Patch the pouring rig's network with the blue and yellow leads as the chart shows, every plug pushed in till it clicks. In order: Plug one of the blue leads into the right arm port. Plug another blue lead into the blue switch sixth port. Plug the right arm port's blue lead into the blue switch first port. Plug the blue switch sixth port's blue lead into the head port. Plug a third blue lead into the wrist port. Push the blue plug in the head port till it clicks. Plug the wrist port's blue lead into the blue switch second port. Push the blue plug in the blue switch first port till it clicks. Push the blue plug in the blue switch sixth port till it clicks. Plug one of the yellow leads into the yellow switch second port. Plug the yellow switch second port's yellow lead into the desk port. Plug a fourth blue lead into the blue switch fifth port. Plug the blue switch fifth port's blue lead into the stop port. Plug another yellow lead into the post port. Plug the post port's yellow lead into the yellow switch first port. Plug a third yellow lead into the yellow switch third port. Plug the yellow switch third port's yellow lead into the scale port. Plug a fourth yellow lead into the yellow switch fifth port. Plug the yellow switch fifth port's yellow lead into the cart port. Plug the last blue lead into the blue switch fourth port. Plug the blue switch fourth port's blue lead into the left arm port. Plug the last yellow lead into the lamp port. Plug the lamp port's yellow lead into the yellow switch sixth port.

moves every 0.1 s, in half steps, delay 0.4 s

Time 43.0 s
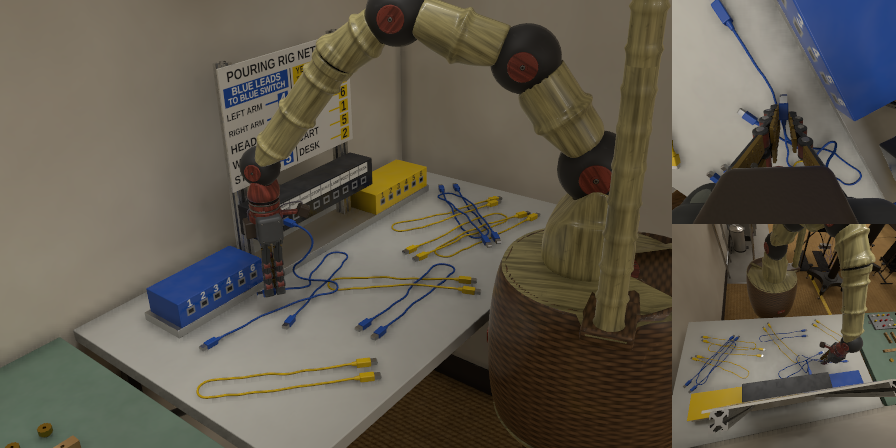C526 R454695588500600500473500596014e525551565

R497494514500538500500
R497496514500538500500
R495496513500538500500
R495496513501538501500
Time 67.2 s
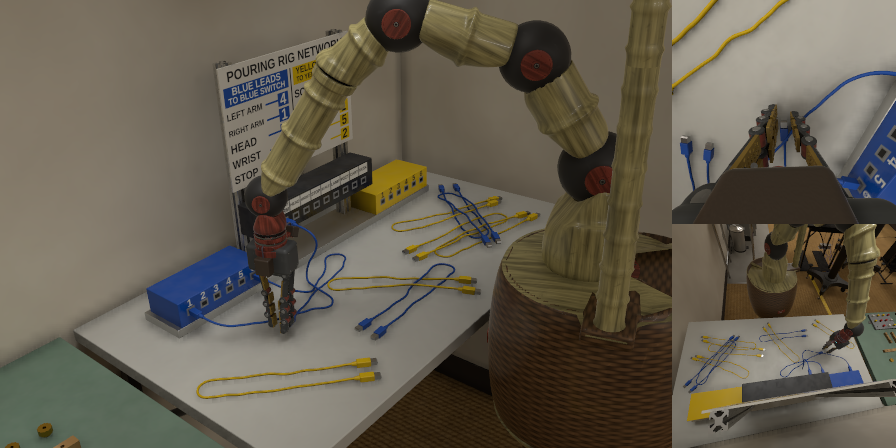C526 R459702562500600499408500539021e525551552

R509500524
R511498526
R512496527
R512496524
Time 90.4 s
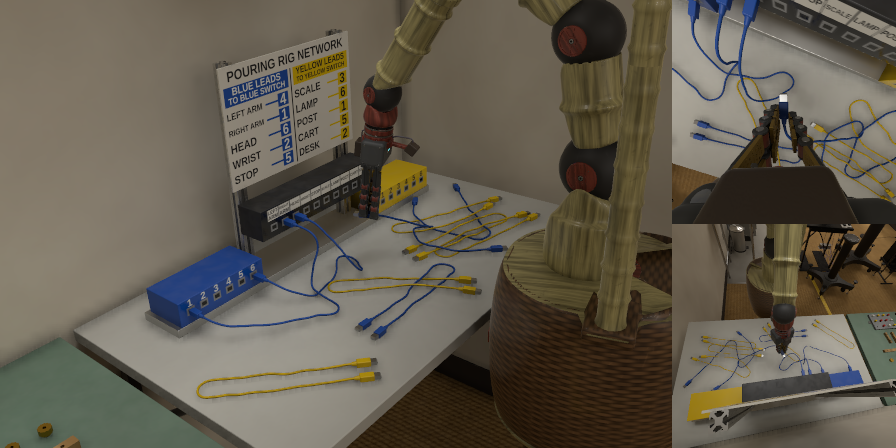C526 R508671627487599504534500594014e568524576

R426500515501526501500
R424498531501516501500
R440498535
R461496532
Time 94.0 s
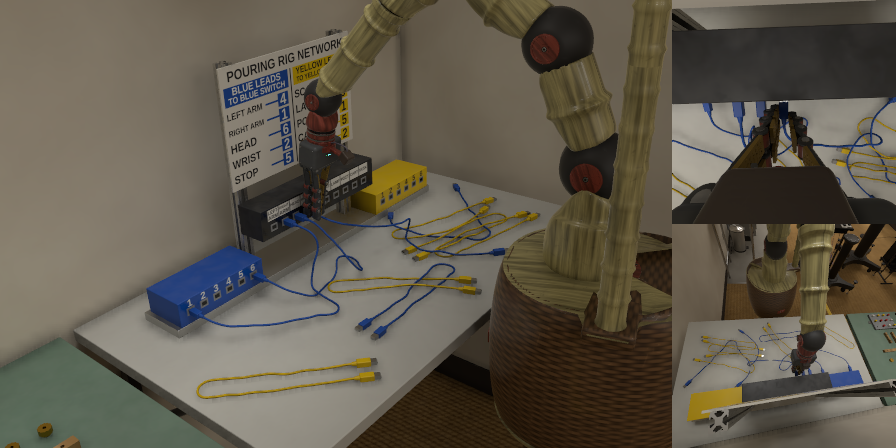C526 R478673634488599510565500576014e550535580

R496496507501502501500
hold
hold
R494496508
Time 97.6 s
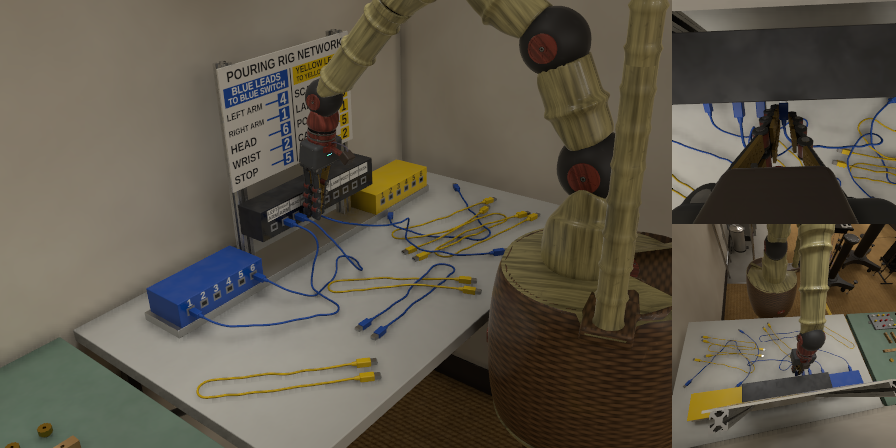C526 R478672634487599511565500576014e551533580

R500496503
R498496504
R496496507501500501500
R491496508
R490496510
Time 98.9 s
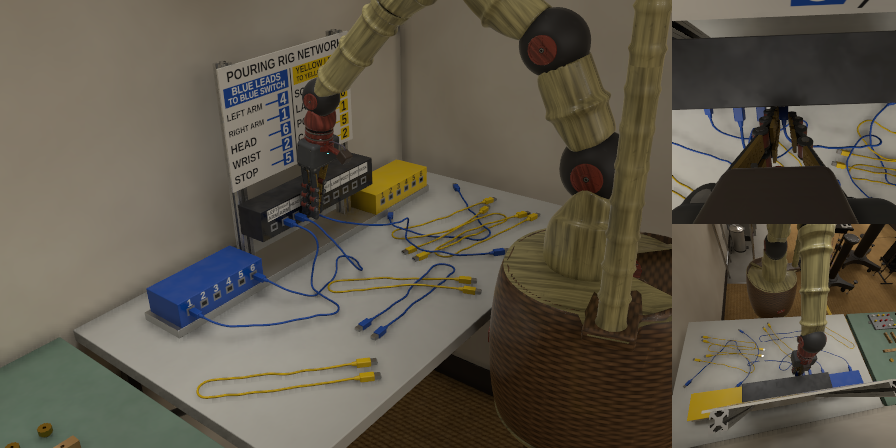C526 R477672635487599511565500576014e549535581

R494498506
R498498504500502503500
R501498501500500503514
R501498501501500501507
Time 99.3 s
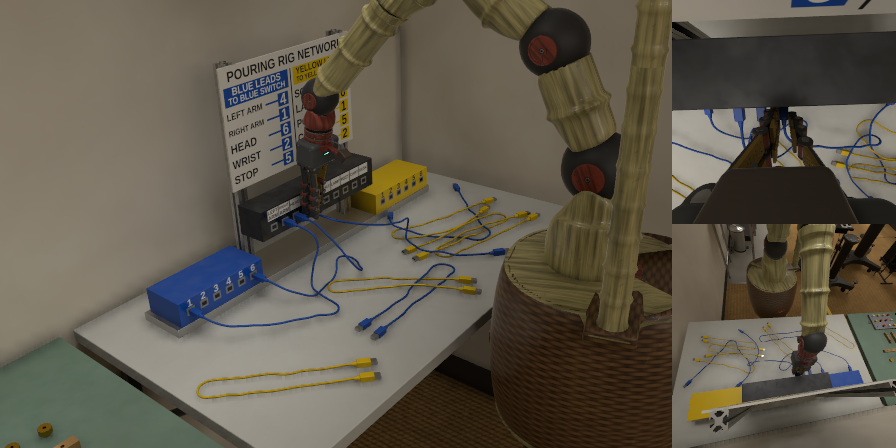C526 R477672635488599511565500576014e548536581

hold
hold
hold
hold
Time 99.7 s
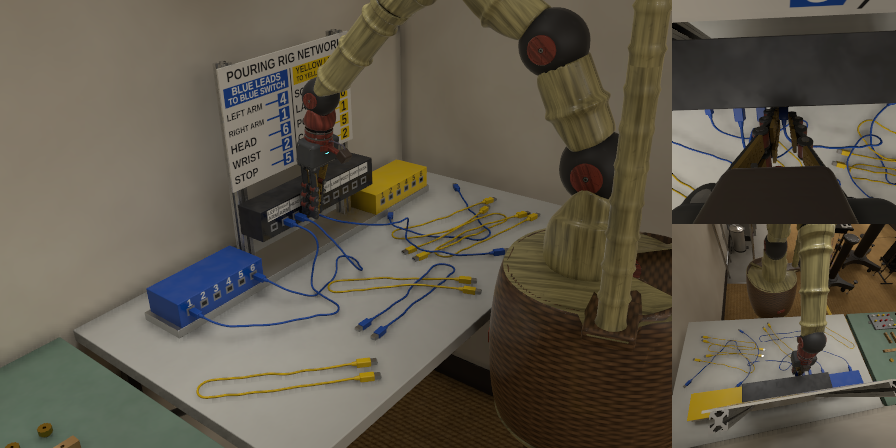C526 R477672635487599510565500576014e549535581

hold
hold
R503496497
hold
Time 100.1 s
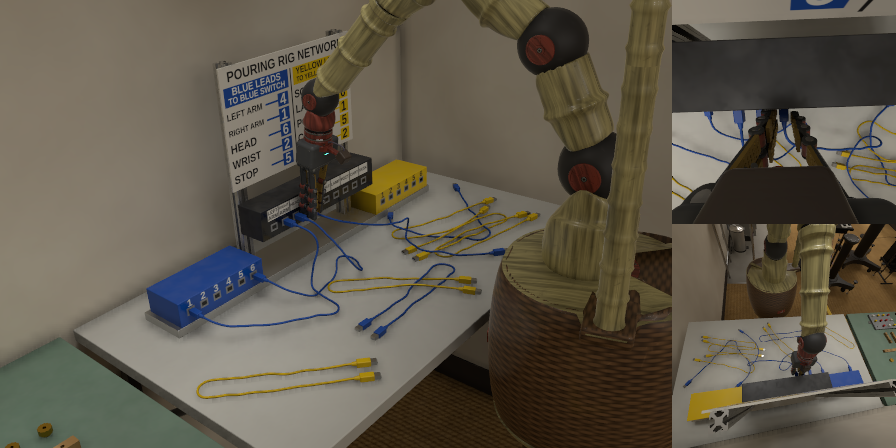C526 R476673636487599511565500576021e549535581

hold
hold
hold
hold
R504496499
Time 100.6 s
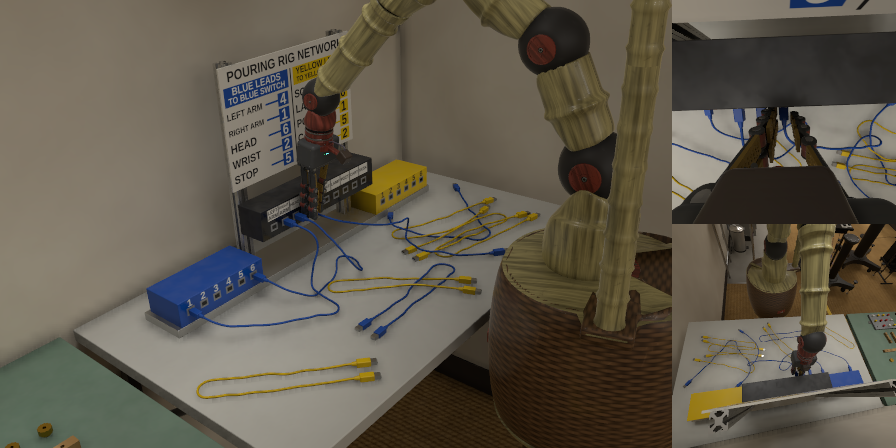C526 R477672635487599511565500576021e550534581

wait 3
R501498499497500497500
R499498499494500494500
R499500499492500491500
R500500500490500490500
R503502500490500490500
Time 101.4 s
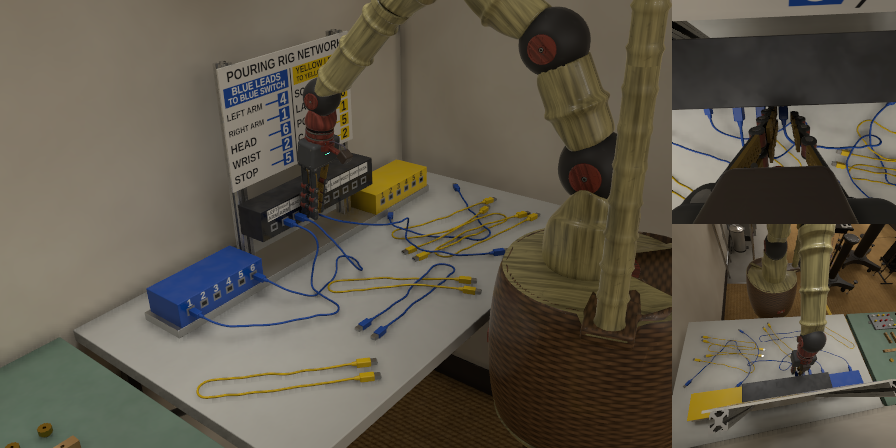C526 R477672635487599511565500576021e550534581

R500500500490500490500
R500500500492500491500
R500500500494500494500
hold
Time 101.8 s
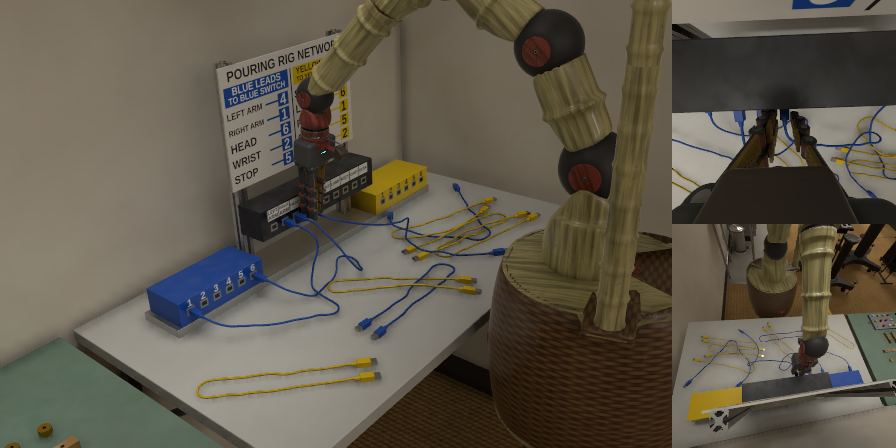C526 R477673635492599507565500576021e547537583

hold
R501494499500500500500
R501496499
hold
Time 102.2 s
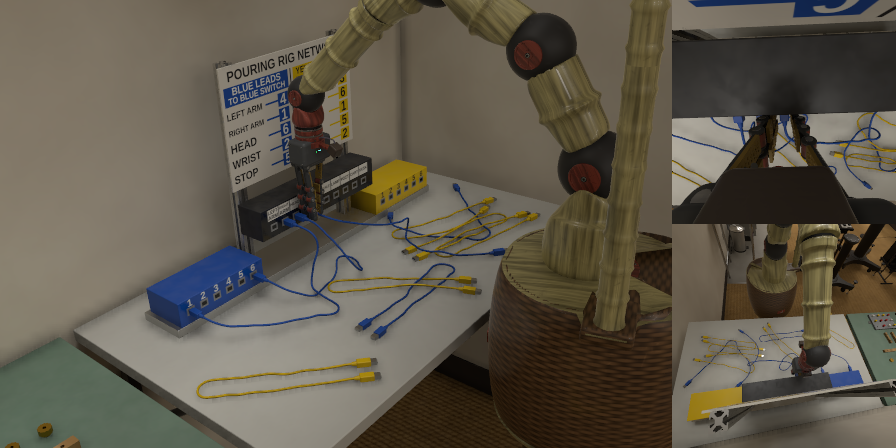C526 R476674635499600500565501576021e544540585

hold
hold
R503496500500500500487
hold
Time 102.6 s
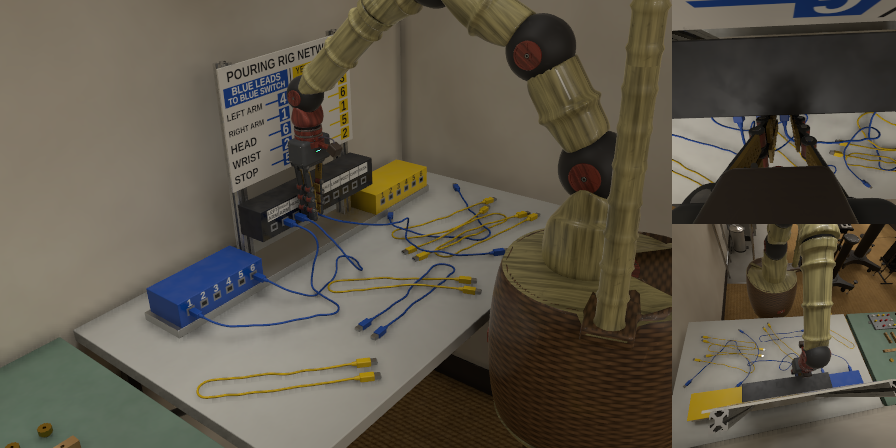C526 R476673635499600500565501576021e544540585

hold
hold
hold
hold
hold
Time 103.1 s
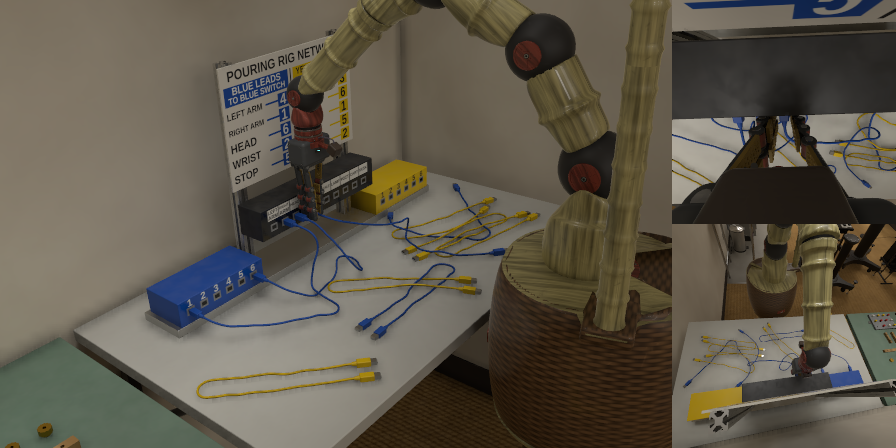C526 R476674636499600500565500576021e544540585

hold
hold
hold
hold
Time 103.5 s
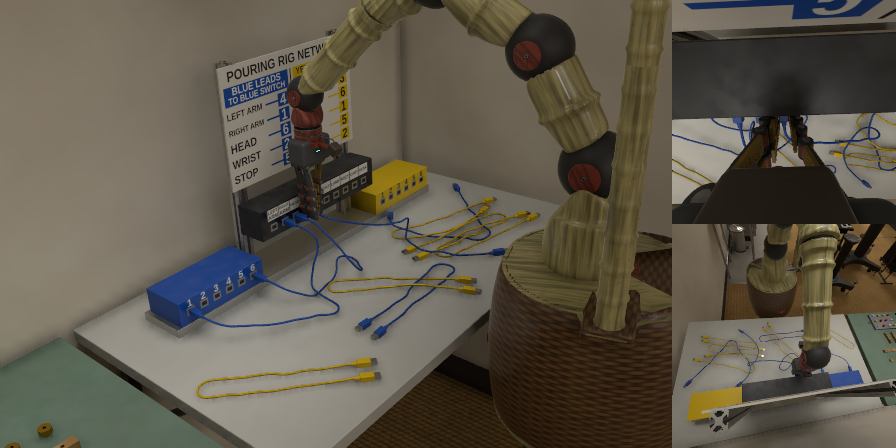C526 R476674636500600500565500576014e544540585

hold
R500498500
R497498503501500501500
R494498506503500503500
R490498510
R485498514504500504500
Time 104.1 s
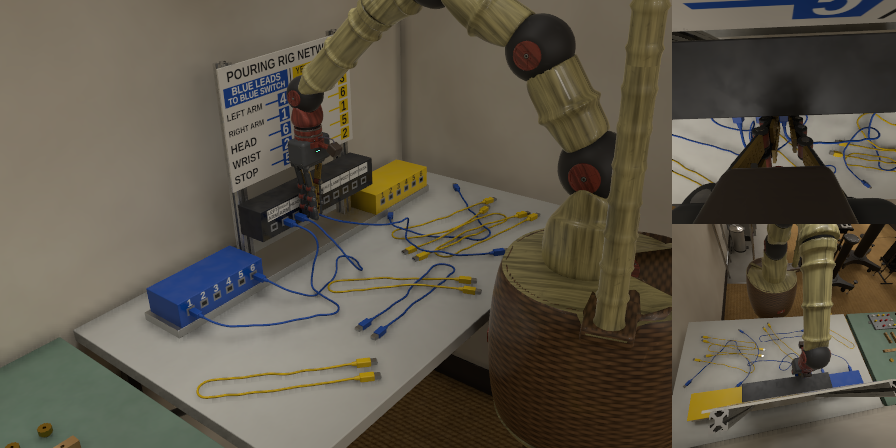C526 R476674636500600500565500576014e544540586

R481498518
R480498519506500506500
R478498521
R478498521
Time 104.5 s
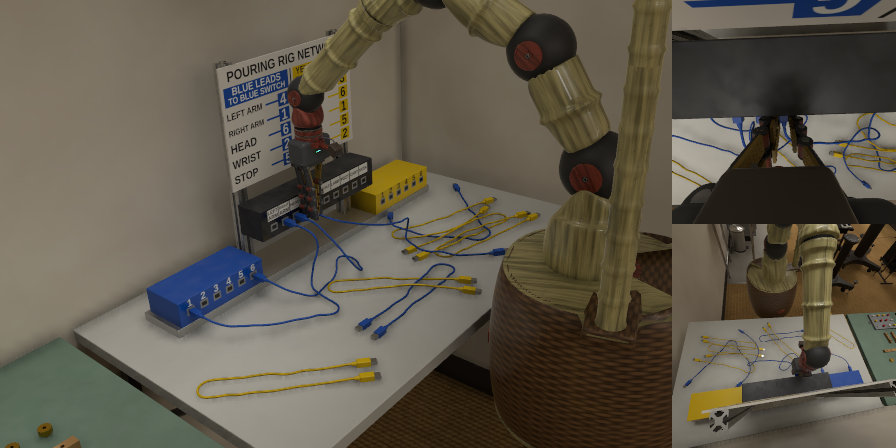C526 R476674636499600500565500576014e544541586

hold
hold
R474498525507502510500
R470498529508502512500
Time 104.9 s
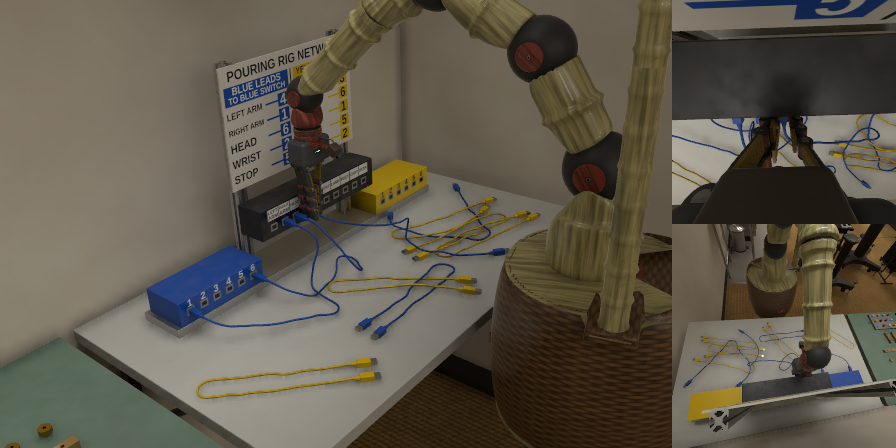C526 R476674636500600500565500576014e543542586

R468496530
hold
hold
R471496528
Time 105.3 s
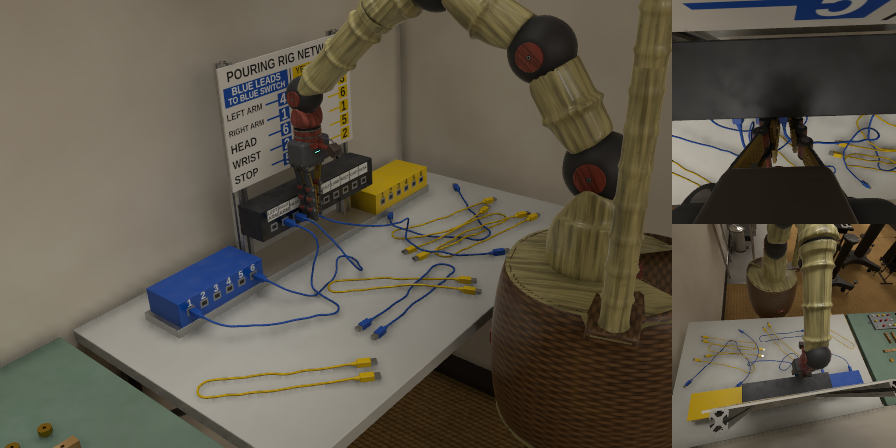C526 R476674636499600500565500576014e542542587

R474496525508500509500
R478496521507500507500
R483494517506502506500
R487494512504502504500
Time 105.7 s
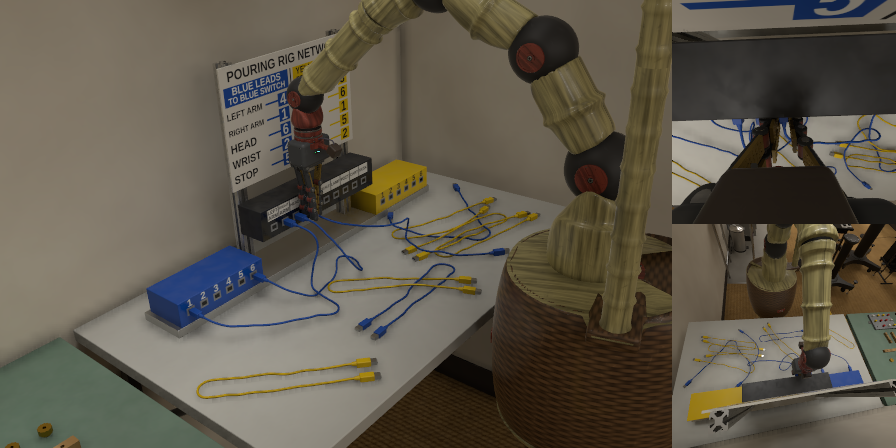C526 R476674636499600500565500576014e542543587

R491494508503500503500
R497494506503500503500
R501494501501500501500
R504494499
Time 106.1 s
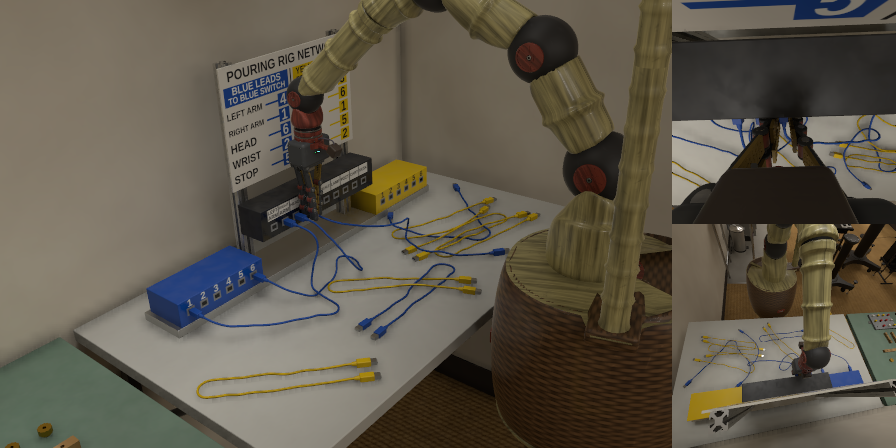C526 R476674636499600500565500576014e542542587

R506494497
hold
R506494497
hold
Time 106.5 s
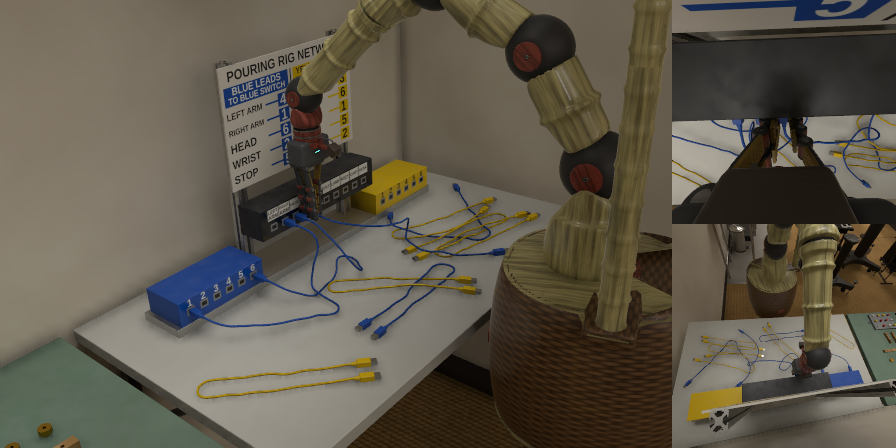C526 R476674636500600500565500576014e543541586

hold
R507494496
R509494495
hold
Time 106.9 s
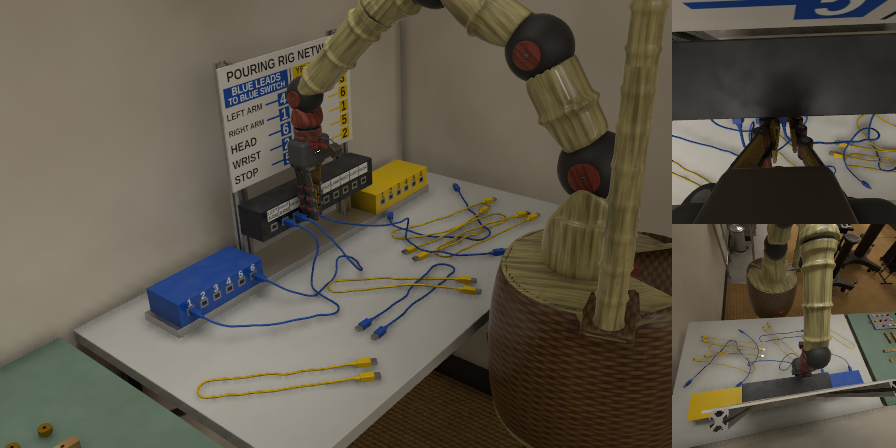C526 R476674636499600500565500576014e544540585

R509496495
hold
hold
R509496495
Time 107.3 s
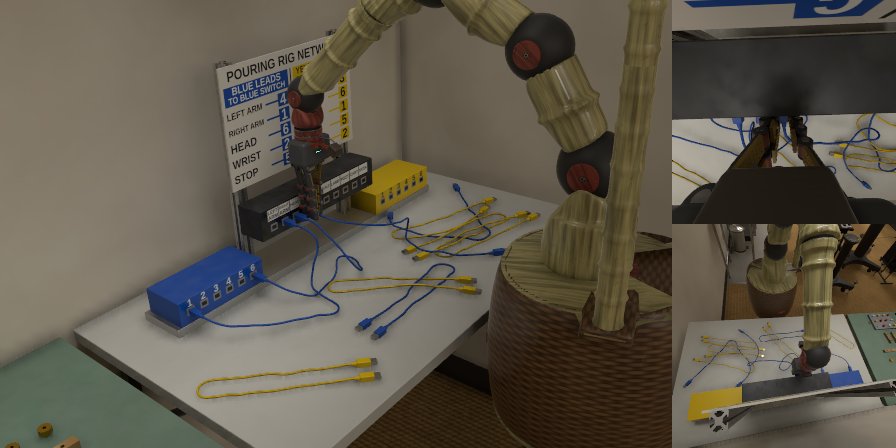C526 R476674636499600501565500576014e544540585

R510496493
hold
hold
R509496495
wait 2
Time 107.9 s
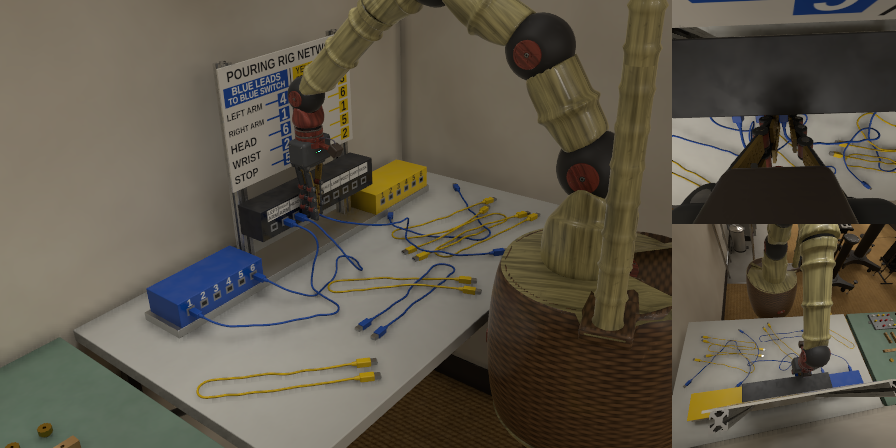C526 R477674635499600501565500576014e545539585

R509496495
R510496493
hold
hold
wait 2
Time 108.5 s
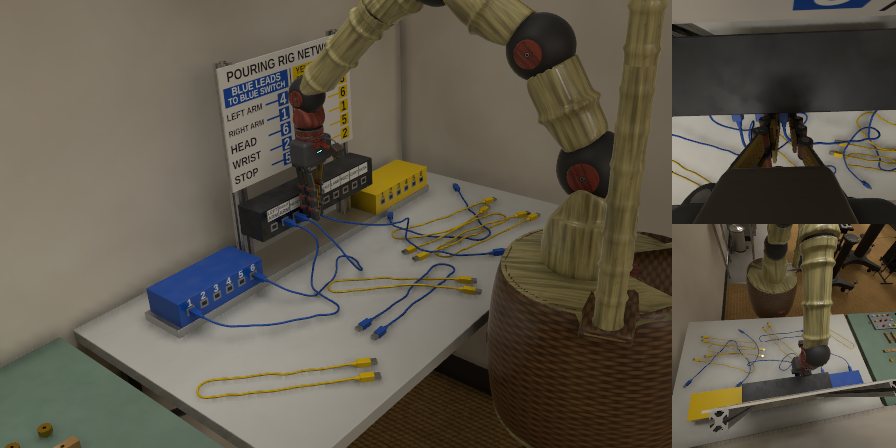C526 R477674635499600501565500576014e545539585

R501496501
R500496503
R496498504
R491498508501502501500
R490498510
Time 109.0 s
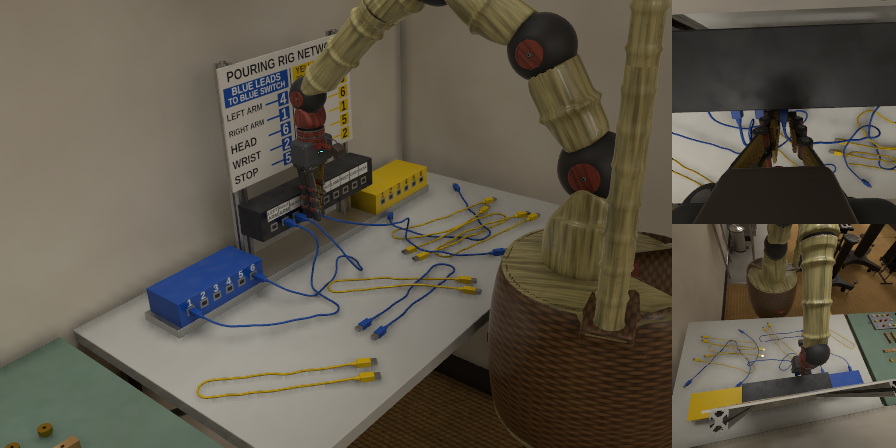C526 R478674634499600500565500576014e545539585

R488498511
R487498512503500503500
R485498514
R488498511
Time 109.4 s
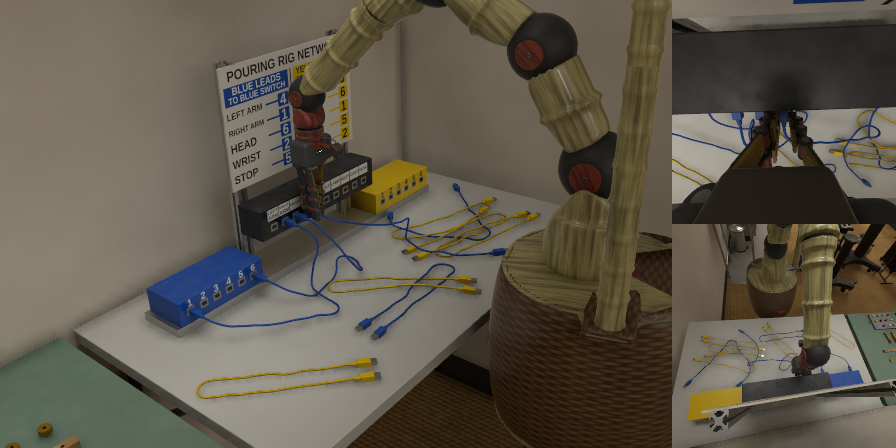C526 R477674635500600500565500576014e544540585

R487498512
hold
hold
R493498510
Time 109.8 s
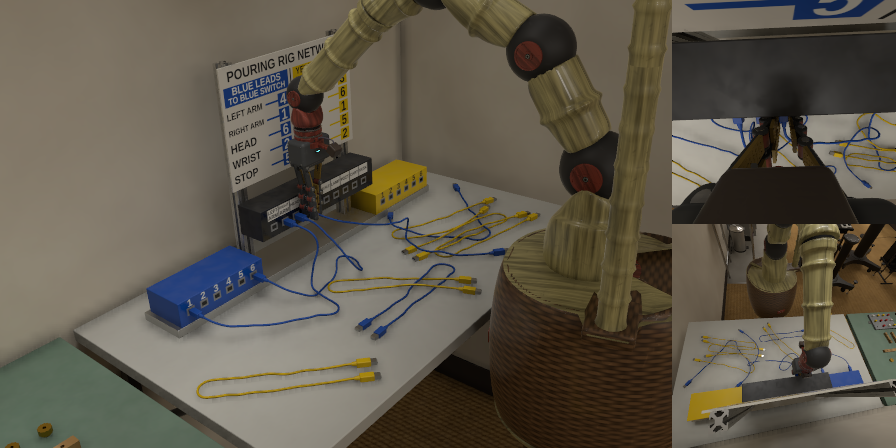C526 R476674636499600500565500576014e543541586

R497496506503500503500
R501496501501500501500
R506496497
R507496496
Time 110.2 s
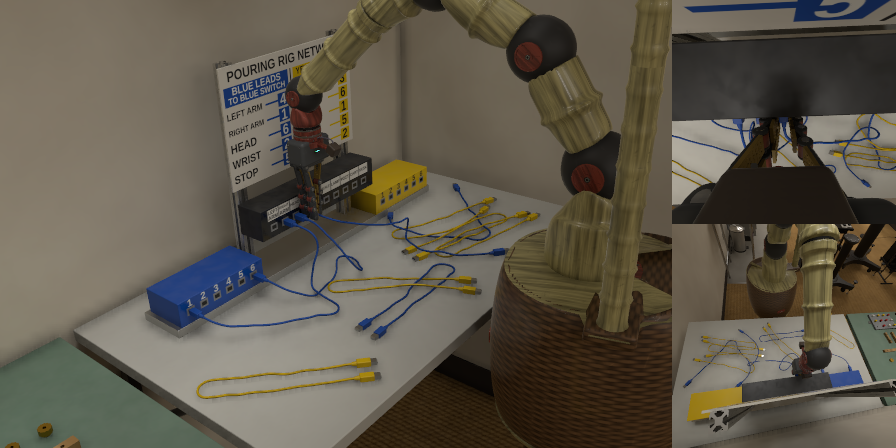C526 R476674636500600500565500576014e543542586

hold
hold
R504496499
R503496500499500499514
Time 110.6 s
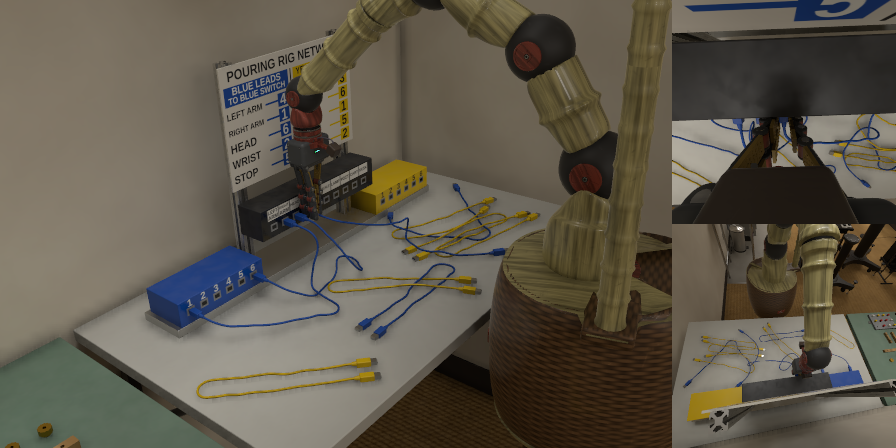C526 R476674636500600500565500576014e544541586

R503496500499500499507
hold
hold
R501496499
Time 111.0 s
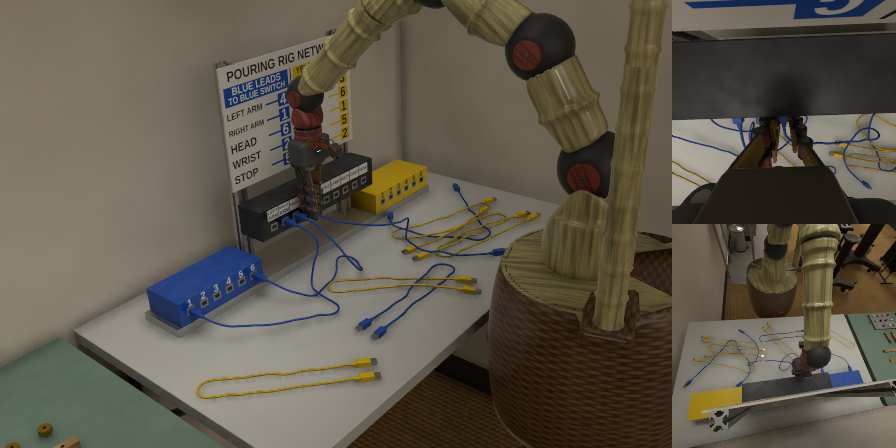C526 R476674636499600501565500576014e544540585

hold
hold
hold
R501490499
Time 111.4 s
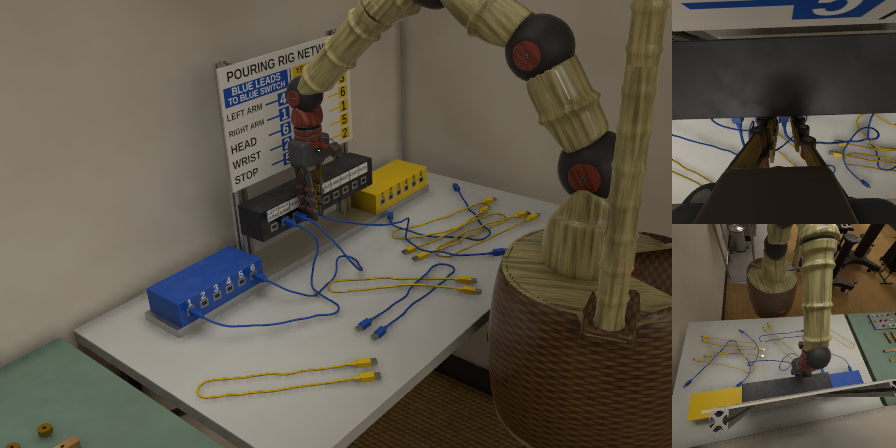C526 R476674636500600500565500576021e544540586

R504484499
R504476499
R503474497
R495478491
R491488484
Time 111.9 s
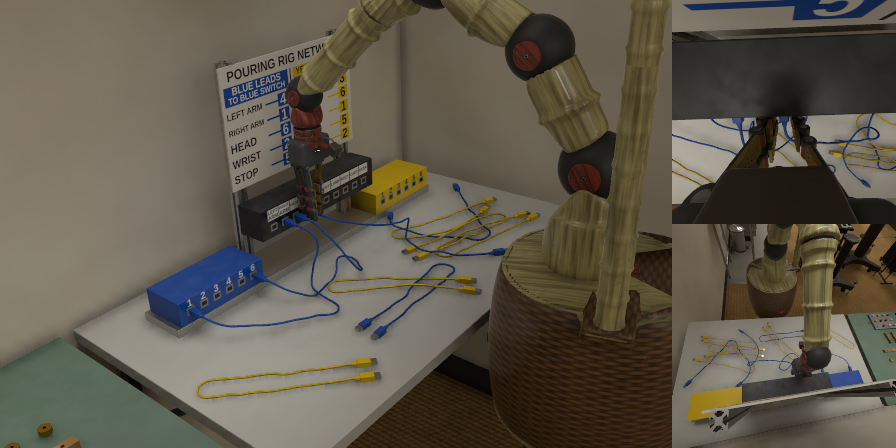C526 R476673636500600500565500576021e544540585

R486496480
R486498480
R486496477
R486496477
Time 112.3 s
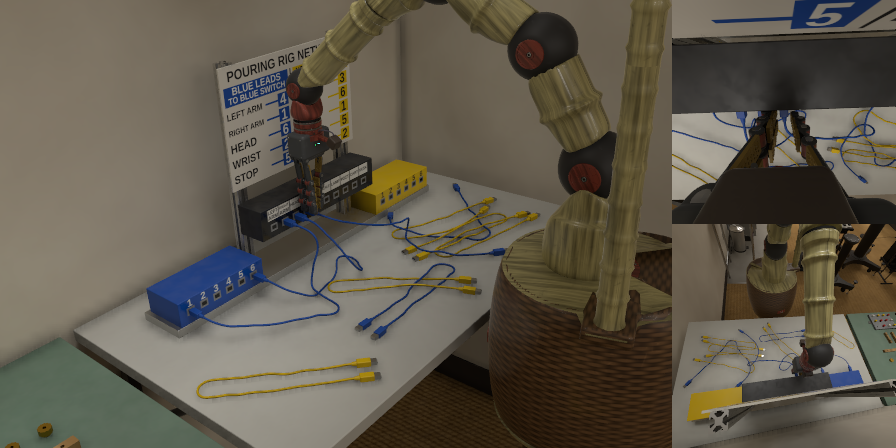C526 R476669635500600500565500576021e545538584

R488498478
R489504483
R493512490
R499518499
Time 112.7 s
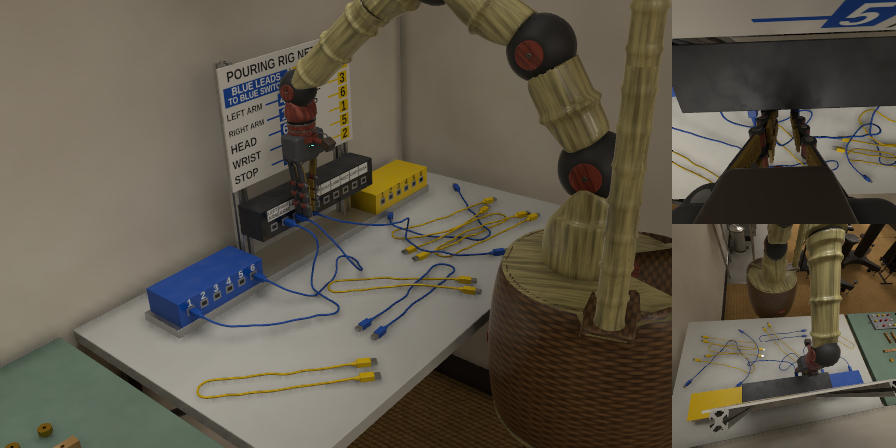C526 R473669631500600500565500576021e544538582

R501516501
R501510501
hold
hold
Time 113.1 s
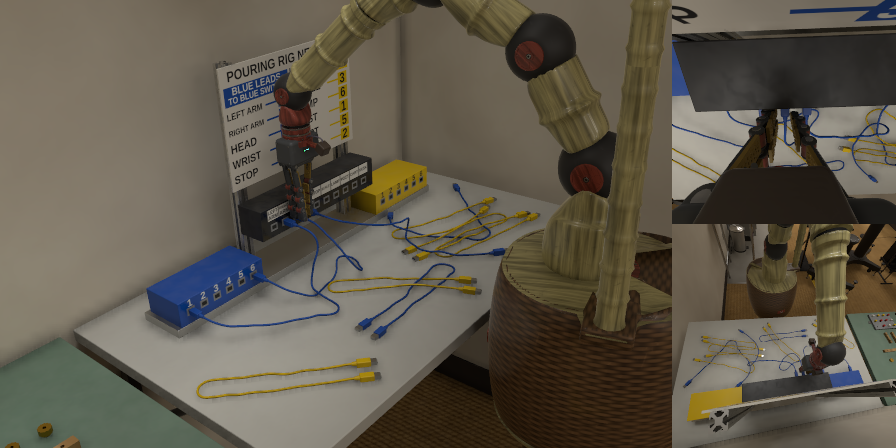C526 R471670628500600500565500576021e542539581

R503496500
hold
hold
hold
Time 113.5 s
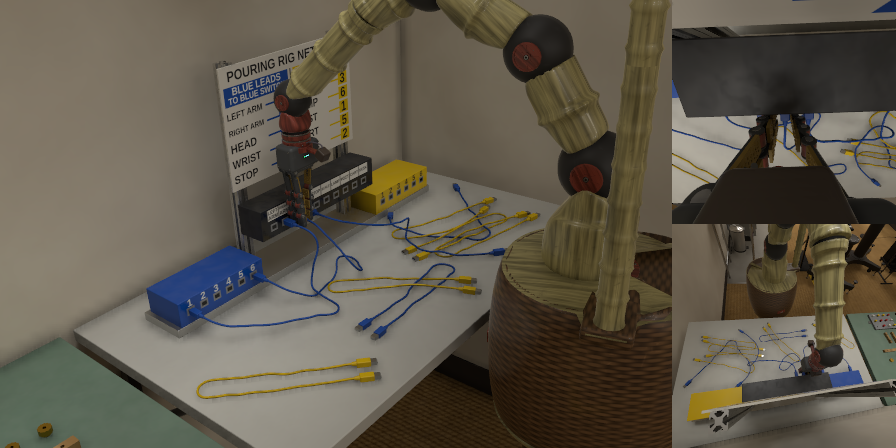C526 R470673628500600500565500576021e541541582

R504498502
R506498503501500501487
hold
hold
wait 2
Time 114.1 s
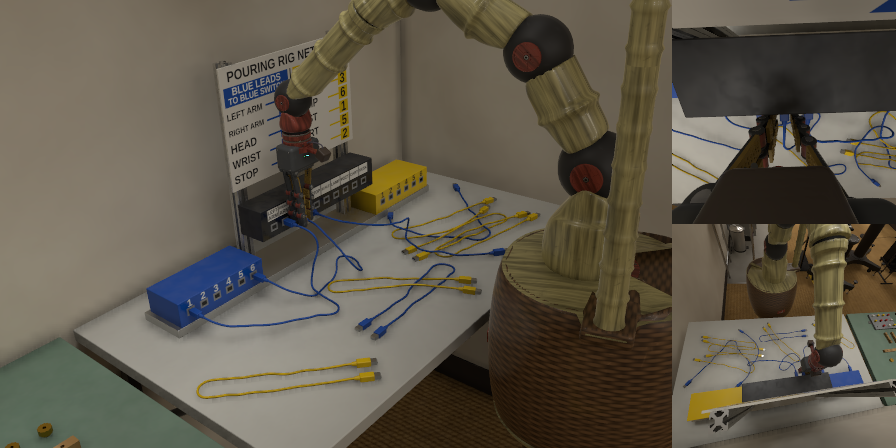C526 R471674628500600500565500576021e541541582

hold
hold
hold
hold
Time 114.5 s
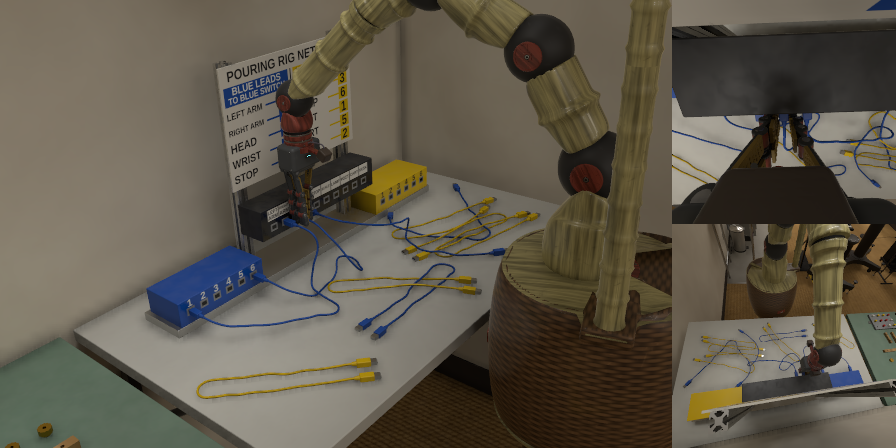C526 R471674629499600500565500576015e541540582

hold
R498496504
R493496507501502501500
R488496511503502503500
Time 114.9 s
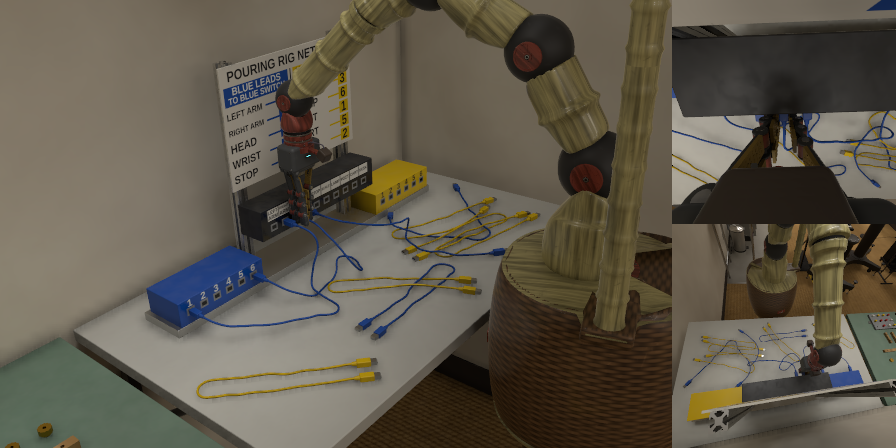C526 R471674629499600500565500576014e541540582

R485496514
R485496514
hold
R485496514503500506500
hold
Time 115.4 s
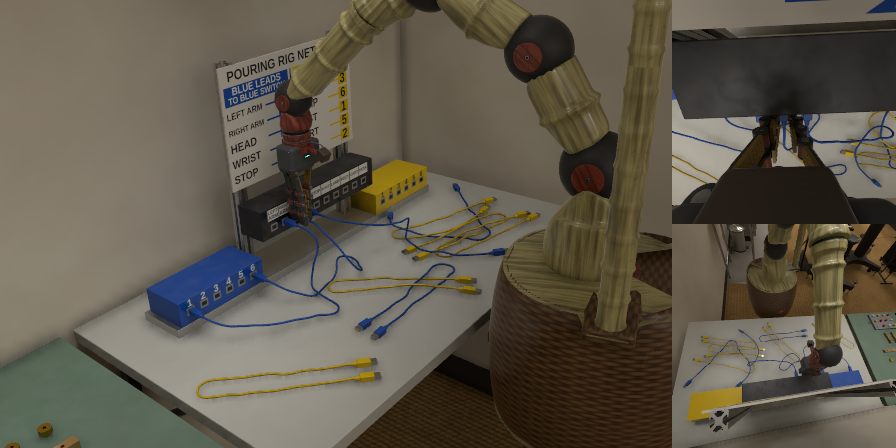C526 R471674629500600500565500576014e541541582

hold
R493496510504500504500
R497496506503500503500
R501496501
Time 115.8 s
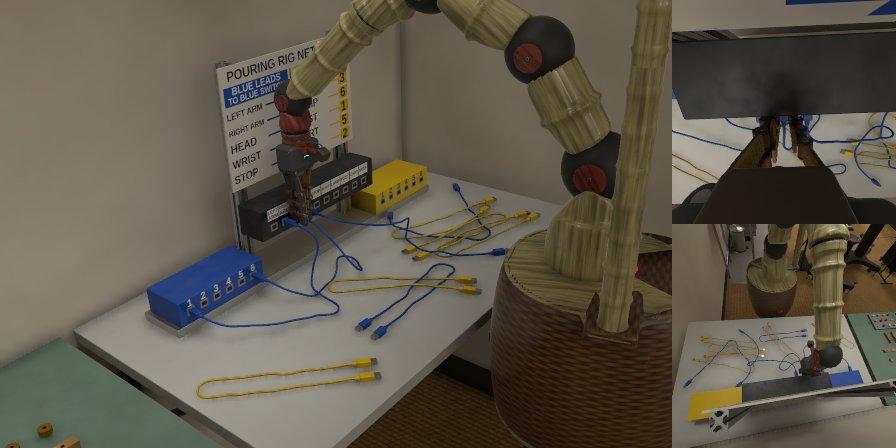C526 R470674629500600500565500576014e540542583

R506494497501500501500
hold
R506494497500500500500
hold
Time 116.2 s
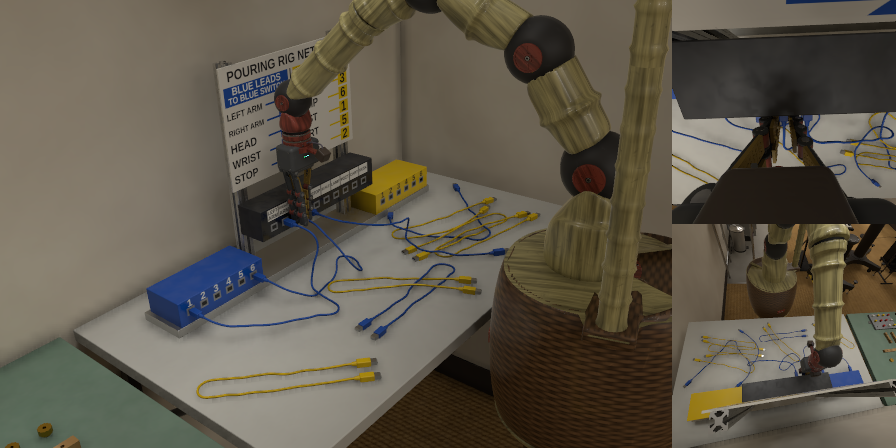C526 R470674629500600500565500576014e540542583

hold
R503494500
R503494500500500500514
R501494501500500500507
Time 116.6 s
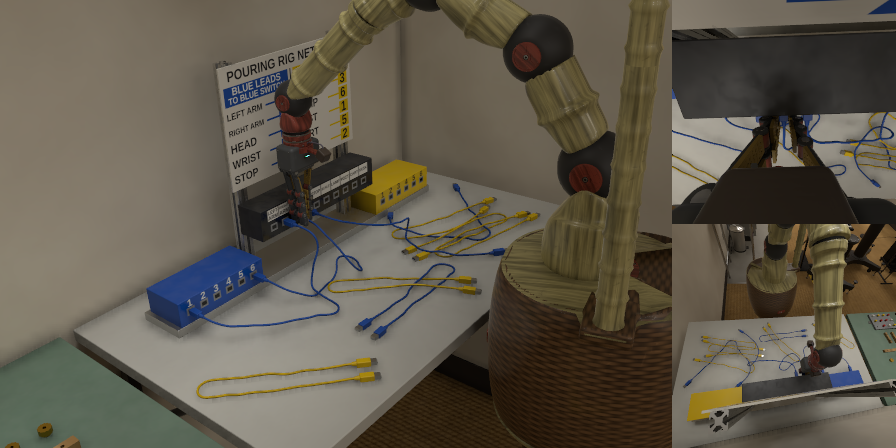C526 R471674629500600500565500576014e541541582

hold
hold
hold
hold
hold
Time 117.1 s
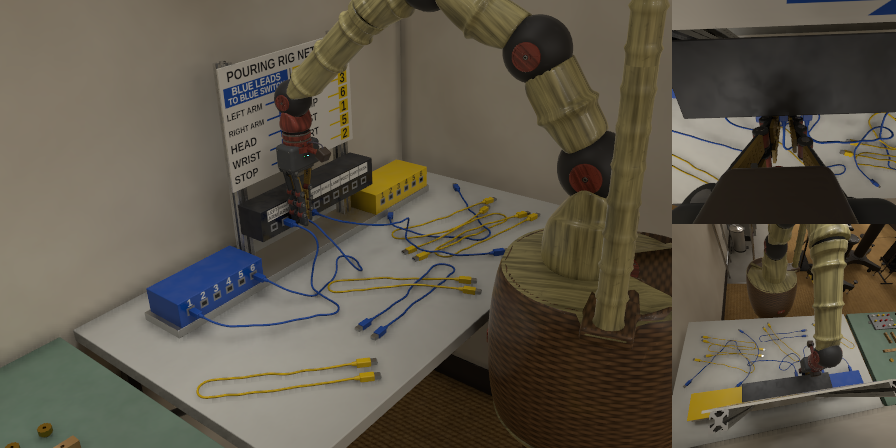C526 R471674629500600500565500576014e541541582

R501498499
hold
hold
R504476496
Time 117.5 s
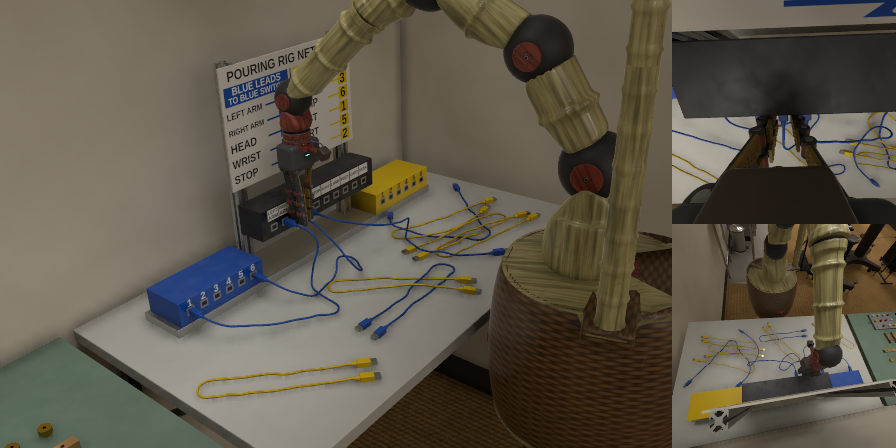C526 R471673629500600500565500576021e541541582

R513456496
R537450501501488501500
R566462506500474500500
R582476513500466500500
R582484519500462500500
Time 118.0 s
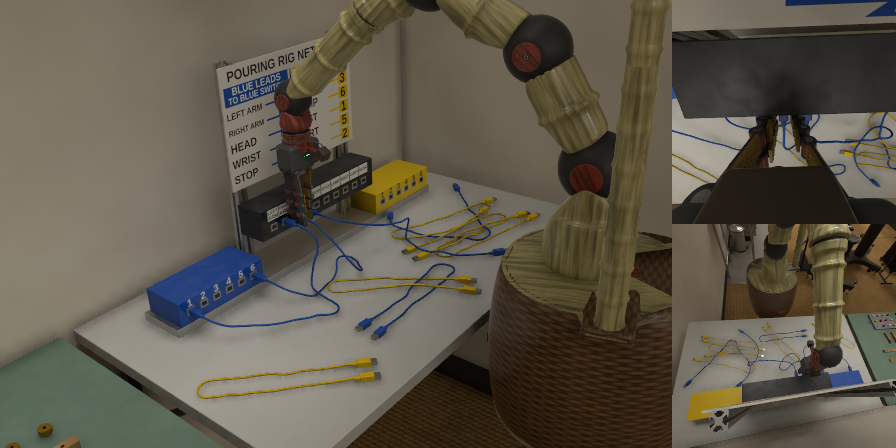C526 R471673629500600500565500576021e542540582

R579492522499462499500
R576494522499462499500
R574496520499462499500
R575496517501460499500
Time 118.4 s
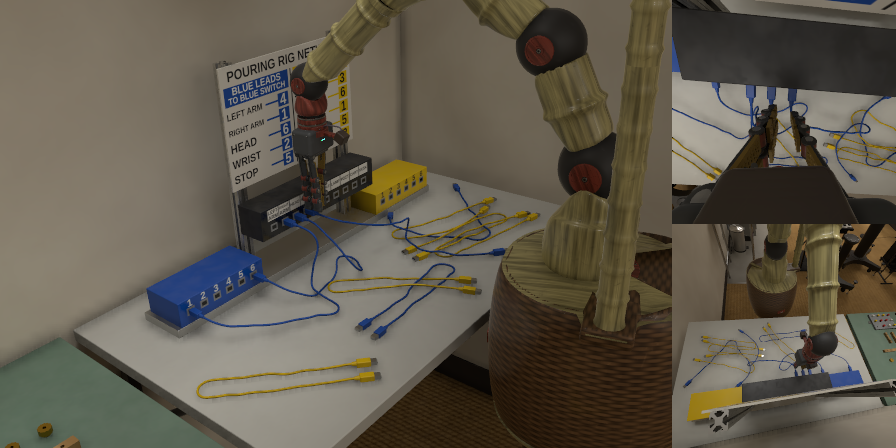C526 R481665630499600501553500585021e551532580

R575496517501460499500
R573498516501460499500
R570498516499462499500
R570500516499462499500
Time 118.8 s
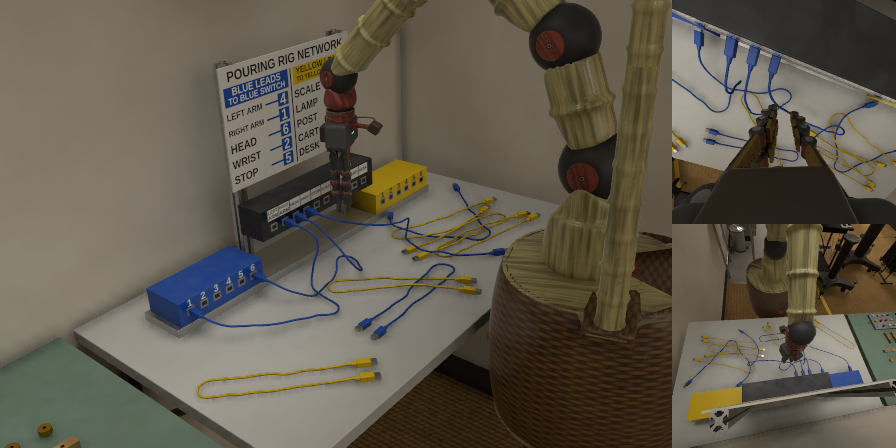C526 R497664634499600499528501596021e559528581

R569500517500462500500
R569502517501462499500
R570502516501460499500
R567504516500460497500
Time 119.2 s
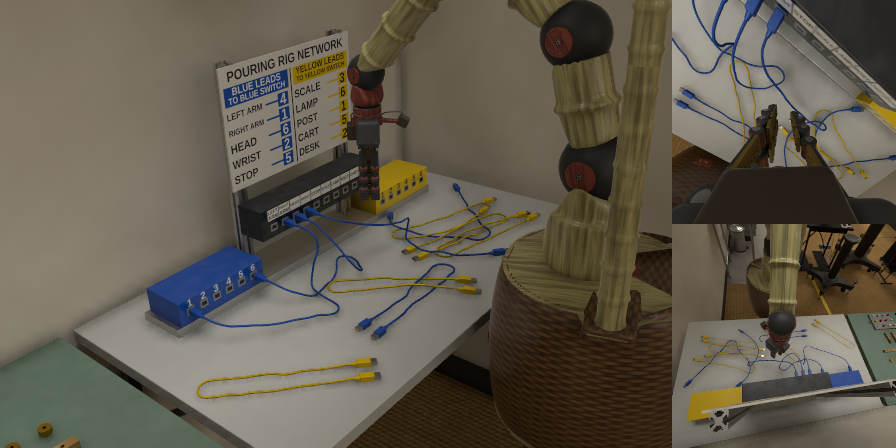C526 R511664638499600499500501600021e566525581

R566504514499462499500
R562504516499462499500
R563506514500462500500
R562508513501460499500
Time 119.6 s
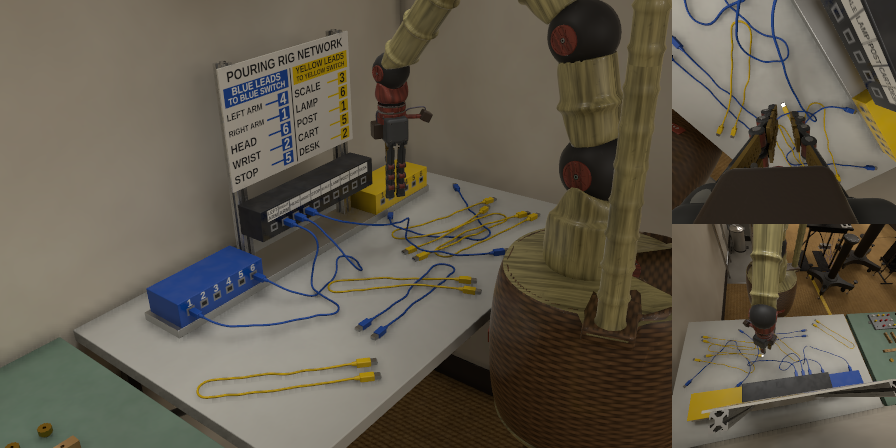C526 R525665642499600499473501596021e573524582

R561510511500460497500
R559510513500462497500
R558514514500462497500
R556516513500462497500
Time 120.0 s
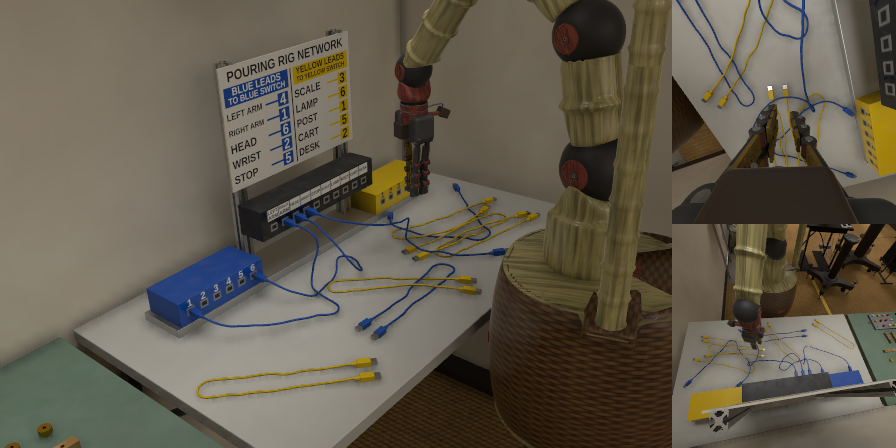C526 R538667646500600498448502585021e578523584

R553518513500462497500
R552518511499462499500
R541514508500470500500
R527510505501478499500
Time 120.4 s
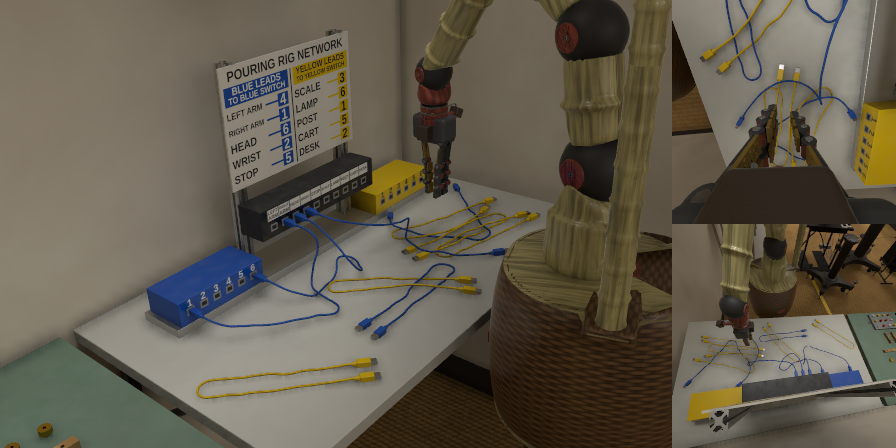C526 R550670649501600498426502568021e582524587

R513502502
R504498499
hold
R500496497500500500500
